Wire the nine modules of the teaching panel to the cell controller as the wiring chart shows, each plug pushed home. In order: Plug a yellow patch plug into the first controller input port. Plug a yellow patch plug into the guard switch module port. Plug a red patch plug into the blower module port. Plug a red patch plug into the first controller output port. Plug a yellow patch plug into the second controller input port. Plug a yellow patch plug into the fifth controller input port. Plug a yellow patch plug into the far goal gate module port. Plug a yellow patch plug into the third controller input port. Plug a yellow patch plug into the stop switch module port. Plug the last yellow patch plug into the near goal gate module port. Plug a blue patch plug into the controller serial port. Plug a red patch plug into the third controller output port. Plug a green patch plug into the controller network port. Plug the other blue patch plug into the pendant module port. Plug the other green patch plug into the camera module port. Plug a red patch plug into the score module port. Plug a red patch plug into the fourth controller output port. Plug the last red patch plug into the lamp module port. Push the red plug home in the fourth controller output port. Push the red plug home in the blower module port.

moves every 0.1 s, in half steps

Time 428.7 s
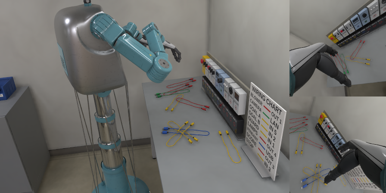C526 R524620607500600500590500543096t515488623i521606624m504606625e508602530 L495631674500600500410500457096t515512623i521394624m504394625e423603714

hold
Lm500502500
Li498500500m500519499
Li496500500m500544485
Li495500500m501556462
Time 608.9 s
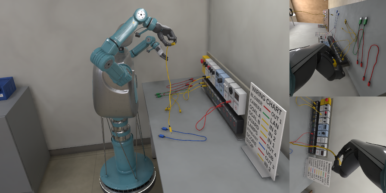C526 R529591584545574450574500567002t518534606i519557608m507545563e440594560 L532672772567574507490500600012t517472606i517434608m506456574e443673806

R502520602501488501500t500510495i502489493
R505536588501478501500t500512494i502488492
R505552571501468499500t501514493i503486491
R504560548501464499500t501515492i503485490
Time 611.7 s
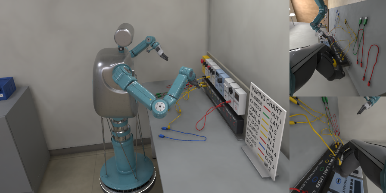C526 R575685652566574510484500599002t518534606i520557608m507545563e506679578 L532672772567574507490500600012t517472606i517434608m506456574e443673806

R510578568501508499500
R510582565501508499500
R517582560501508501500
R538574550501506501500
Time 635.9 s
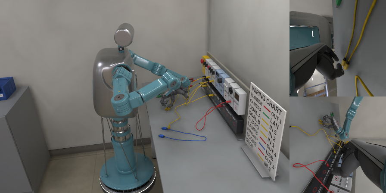C526 R548672599566575506491500600011t517528607i517566608m506543574e459648542 L519723663473575439591500459004t517467606i518440608m506456574e511677733

L503516500t500500499i500503499m500500499e503494500
L501512499t500499500i500501500m500501500e501492499
L500508500t500500499i500502499e501494501
L500506500t501497499i501503498m500500498e501494501
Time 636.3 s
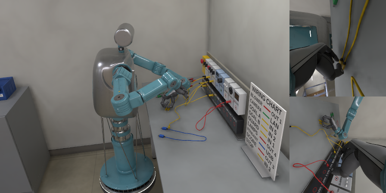C526 R548672599566575506491500600011t517528607i517566608m506543574e459648542 L519726663473575439591500460001t517465606i518442608m506457574e512675733

Lt501499500i500499500m500500501e503494503
hold
Lt501501502
Lt502502503
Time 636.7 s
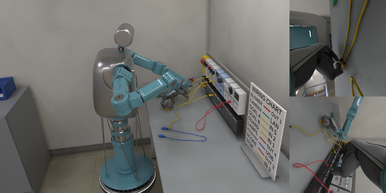C526 R548672599566575506491500600011t517528607i517566608m506543574e459649542 L519726663473575439591500460000t517463605i518441608m507457575e512674733

hold
hold
L490504504
L480506509t502503502
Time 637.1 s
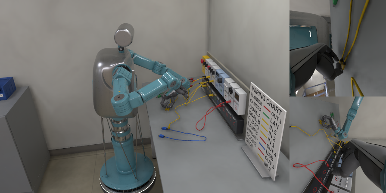C526 R548672599566575506491500600011t517528607i517566608m506543574e459649542 L518726663473575439591500460000t517464606i518441608m507457575e512674734

L469504512t502503502
L466502515
L464500515t499500500
L464500515t499499499
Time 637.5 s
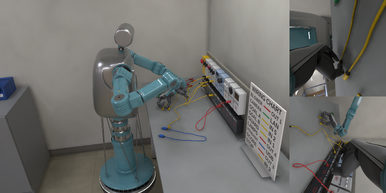C526 R548672599566575506491500600011t517528607i517566608m506543574e459649542 L511727666474575439592500460003t519467608i518441608m507457575e511677741

L468500514
L475498512499500501500t499502499i499497500
L486488506t499506499i499493500e500494517
L496476502
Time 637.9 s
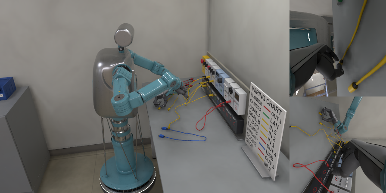C526 R548672599566575506491500600011t517528607i517566608m506543574e459649542 L506726668473574439592500460005t517468606i518438608m507457575e510678746

L501464501t500504500
L500458500
L500462500
L500470500
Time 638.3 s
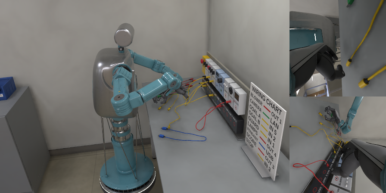C526 R548672599566575506491500600011t517528607i517566608m506543574e459649542 L506718668473574439592500460011t517472606i517434608m507457575e511675748

L500482500
L500492500
hold
hold
hold
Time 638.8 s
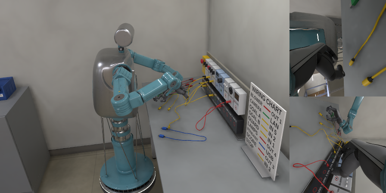C526 R548672599566575506491500600011t517528607i517566608m506543574e459649542 L506715668473574439592500460011t517472606i517434608m507457575e511674748

L501518496500506500500
L503534491500512500500
L503542491500512500500
L503542494500508500500
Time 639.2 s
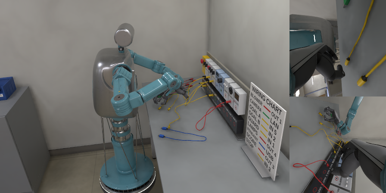C526 R548672599566575506491500600011t517528607i517566608m506543574e459648542 L506721667469574440589500454011t517472606i517434608m507457575e511676743

L501538499e497506486
L500532500
L500524500
L500516500501500499500
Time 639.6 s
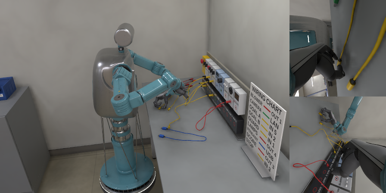C526 R548672599566575506491500600011t517528607i517566608m506543574e459648542 L506728667468574441588500453011t517472606i517434608m507457575e510678741

L500508500
hold
Lt500497500i500503500
Lt501495500i501505500
hold
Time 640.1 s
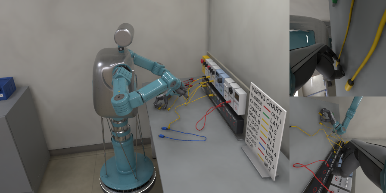C526 R548672599566575506491500600011t517528607i517566608m506543574e459648542 L506729667468574441588500453008t517470606i518436607m507457575e510678741

Li501505500
Li500505500
Lt500499500
Lt500498500i500504500
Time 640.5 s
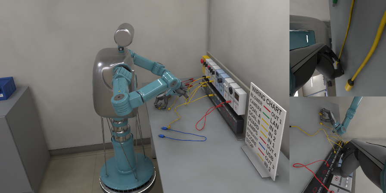C526 R548672599566575506491500600011t517528607i517566608m506543574e459648542 L506729667468575441588500453003t518467606i518441607m507457575e510678741

Lt500500499i500502499m500500499
Lt501494496i501507496m500500497
Lt502488493i503512493
Lt502486493i503513492m500500497
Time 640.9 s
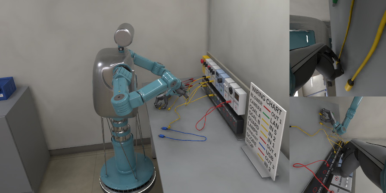C526 R548672599566575506491500600011t517528607i517566608m506543574e459648542 L506729667468574441588500453002t518466605i519442607m507457572e510678741

Lt502485493i502515492m500500497
Lm500500497
L500504500m500500497
Lt502485492m500500497
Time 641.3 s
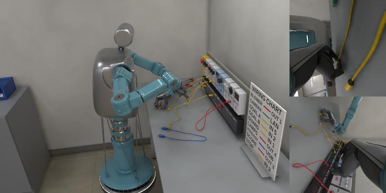C526 R548672599566575506491500600011t517528607i517566608m506543574e459648542 L506729667468575441588500453001t518466606i519442607m507457569e510678741

hold
Lm500500497
hold
Lm500500497
L500502500
L500490500
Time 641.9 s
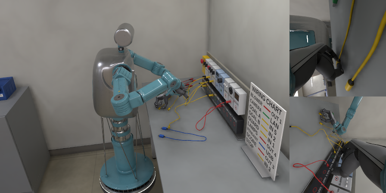C526 R548672599566575506491500600011t517528607i517566608m506543574e459648542 L506729667468575441588500453001t518466606i519442608m507457564e510678741

L500472500m500499499
L500444500t502486493i502513492
L504424501500498500500t501491495i501509494m500499499
L510410504500492500500t501494497i501507496m500499499e518460522
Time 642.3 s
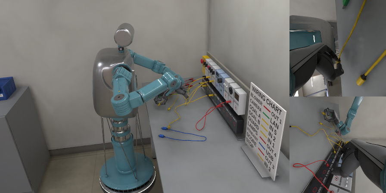C526 R548672599566575506491500600011t517528607i517566608m506543574e459648542 L507718667469575441588500453002t518466606i518442608m507456563e512674743

L519402507499486501500t501492496i502508496e518456528
L529402513499480501500t501493496e512456534
L537408516499474501500t501491495i502509495e508460538
L541422517500468500500t501492496i501508495e504466540
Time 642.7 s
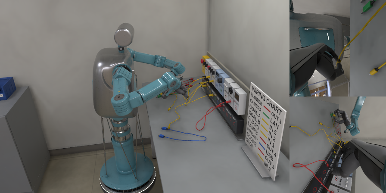C526 R548672599566574506491500600011t517528607i517566608m506543574e459648542 L513697669478574437594499467002t518466606i520443608m507455562e515665750

L543438519501464501500i500507496e500474541
L543454519499464501500t501494497e495480543
L543468519499464501500e492486540
L543478519500464500500e491490538
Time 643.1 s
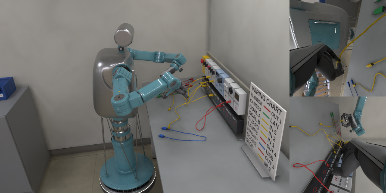C526 R548672599566575506491500600011t517528607i517566608m506543574e459648542 L523687673495574433600500493002t519466606i518443608m507455562e514660759

L541482517500464500500i501506496e490492537
L541488517500464500500e487494537
L541490517499464499500
L539494517499464499500
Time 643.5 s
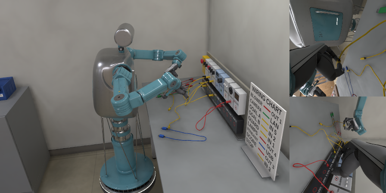C526 R548672599566575506491500600011t517528607i517566608m506543574e459648542 L533684677514574435598500520002t519466606i518442607m507455562e512659767

L539498517500464500500
L539498517500464500500
L539498517500462500500
L539500517499462501500
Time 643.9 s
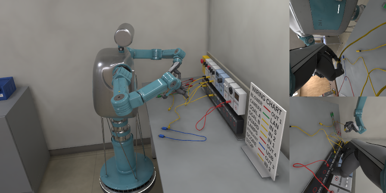C526 R548672599566575506491500600011t517528607i517566608m506543574e459648542 L541683681531574441589500546002t519466606i518442607m507455562e509659773

L539504517500464500500e486492526
L537506516500464500500e488490524
L537506516499464499500
L537508516499464499500
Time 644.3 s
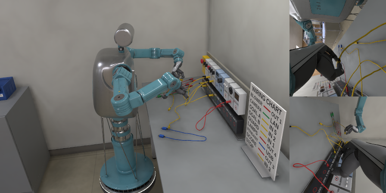C526 R548672599566575506491500600011t517528607i517566608m506543574e459648542 L550684685546574451573500568002t519466606i518442607m507455562e506657778

L536510515500464500500
L536514515500464500500
L533516515500464500500
L533520515500462500500
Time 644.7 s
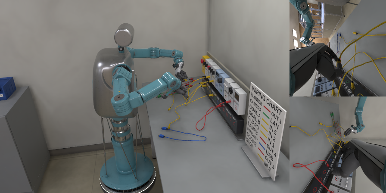C526 R548672599566575506491500600011t517528607i517566608m506543574e459648542 L559687688557574465552500585002t519466606i518442607m507455562e504657781

L533524515500462500500
L531530513500464500500t499493496i501507496e497494506
L529534513500464500500t499493497
L529538513500464500500t500492496i502508496
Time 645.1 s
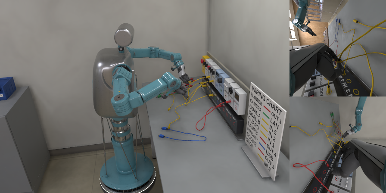C526 R548672599566575506491500600011t517528607i517566608m506543574e459648542 L566693692564574482527500596002t518466606i518442607m507455562e503656782

L527542512500464500500t500490495i502510495
L531546511500464500500t501491496i502509496
L540546510500464500500t501489494i502511494
L557548513500470500500t501487494i502512493
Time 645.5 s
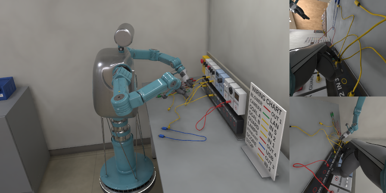C526 R548672599566575506491500600011t517528607i517566608m506543574e459648542 L573703695566575499501500600002t518466606i520443608m507455562e504662779

L570546511501480499500t502485492i502514491
L565536510501490499500t502484491i501515490
L548524507t502483491i501516490
L528510505499498499500t502483490
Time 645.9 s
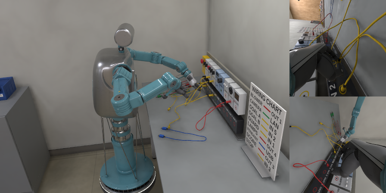C526 R548672599566575506491500600011t517528607i517566608m506543574e459648542 L586711697566574506491500600002t518466607i518443608m507455562e507665772

L511504503t502486492i503513492
Lt501491495i501510494
Lt501491496i502509495
hold
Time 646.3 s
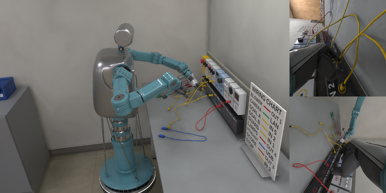C526 R548672599566575506491500600011t517528607i517566608m506543574e459648542 L587711698567574506491500600002t518466607i518443609m507455562e507666771

Li502509495
hold
hold
L513500498502504507500
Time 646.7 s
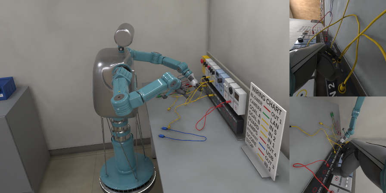C526 R548672599566575506491500600011t517528607i517566608m506543574e459648542 L587711698567574506491500600002t518466607i519443609m507455562e507666771

L524500498500508514500
L525498499
L518500501
L514500502
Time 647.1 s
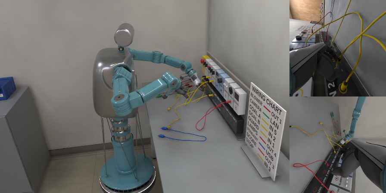C526 R548672599566575506491500600011t517528607i517566608m506543574e459648542 L592711697562578504494500600002t518466607i519443609m507455562e510663767

L513500501
L511500500500502500500
L510500501
L509498503
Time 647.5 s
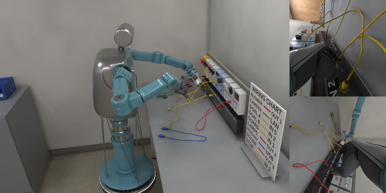C526 R548672599566575506491500600011t517528607i517566608m506543574e459648542 L594711697562578503495500600002t518466607i519443609m507455562e511663765

L511500503t500490495i501510494
Lt500488494i501512493
Lt501486493i502513493
Lt501484491i503514491
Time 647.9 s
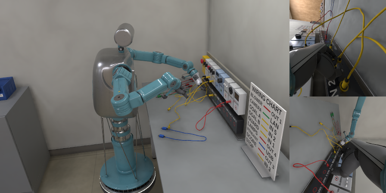C526 R548672599566575506491500600011t517528607i517566608m506543574e459648542 L595711698562578503495500600002t519466607i518443608m507455562e511663765

L503498500t501483490i504516490
Lt501482489i504516489
hold
hold
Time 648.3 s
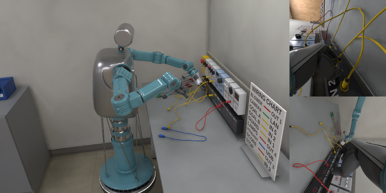C526 R548672599566575506491500600011t517528607i517566608m506543574e459648542 L595711698562578503495500600002t519466607i518443608m507455562e511663765

L507498501
L511498503
L513498504
L513498504
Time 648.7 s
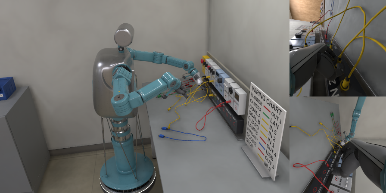C526 R548672599566575506491500600011t517528607i517566608m506543574e459648542 L596711698562578503496500600002t519466607i518443608m507455562e512663764

L514498505
L517498505
L520498505
L521498507
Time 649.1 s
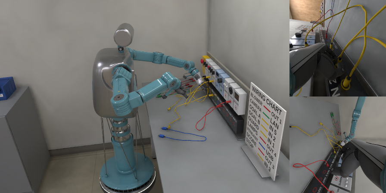C526 R548672599566574506491500600011t517528607i517566608m506543574e459648542 L598711698562578503496500600002t521466607i518443608m507455562e512663762

L521500507
L517500505500498500500
L517500505
hold
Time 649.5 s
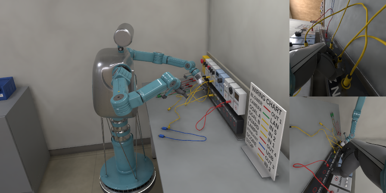C526 R548672599567574506491500600011t517528607i517566608m506543574e459648542 L598711698561579503495500600002t521466607i519443607m507455562e513663761

hold
hold
L510500504t499484491i503514492m500500501
L506500503t497492496i501505497m500501505
L503500500500500500500t496502499i499495500m500503508
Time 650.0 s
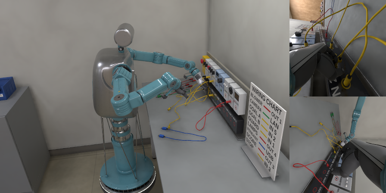C526 R548672599566575506491500600011t517528607i517566608m506543574e459648542 L598711698562579503495500600002t521466607i519443607m507456565e513663761

L497498500t496506501i499491500m500501507e502490504
L484490496501500493500t497507502i499490501m500500505
L466480495501500487500t498505501i499494501m500500504
L442470494500500492500t500501499m500500504
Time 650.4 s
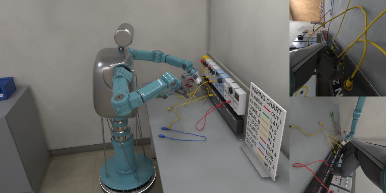C526 R548672599566575506491500600011t517528607i517566608m506543574e459648542 L594708697566575504495499600012t517472608i517434608m507457572e511661766

L426458496
L422448506i500501500
L428440520500500500500
L447438544
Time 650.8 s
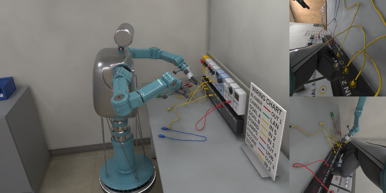C526 R548672599566575506491500600011t517528607i517566608m506543574e459648542 L578696700567574504495500600011t518472606i517434608m507457574e505657778

L466436564
L478436576
L482436580500498500500
L478442584
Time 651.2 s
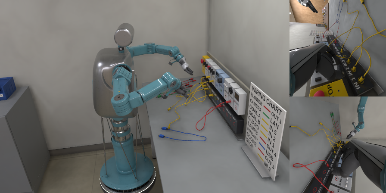C526 R548672599566575506491500600011t517528607i517566608m506543574e459648542 L573683716567574504494500600011t518472606i517434608m507457574e497650791

L472446584
L464456584500498503500
L455464585
L445474583e419480547
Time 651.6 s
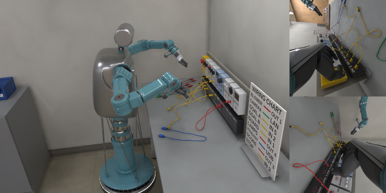C526 R548672599566575506491500600011t517528607i517566608m506543574e459648542 L565674734567574505493500600011t518472606i517434608m507457574e483645802

L441482582e411482545
L438486582500498500500
L437490581
L434496578
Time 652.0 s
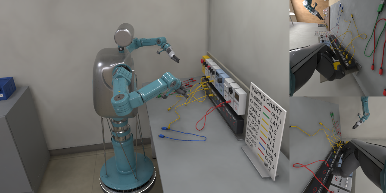C526 R548672599566575506491500600011t517528607i517566608m506543574e459648542 L551671752567574505492500600011t518472606i517434608m507457574e463642811

L431500575
L431502572501498501500
L434502570
L445504558
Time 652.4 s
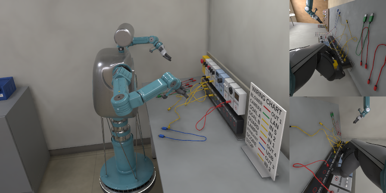C526 R548672599566575506491500600011t517528607i517566608m506543574e459648542 L537671767567574506491499600011t518472606i517434608m507457574e441639813

L459504543
L478504523
hold
hold
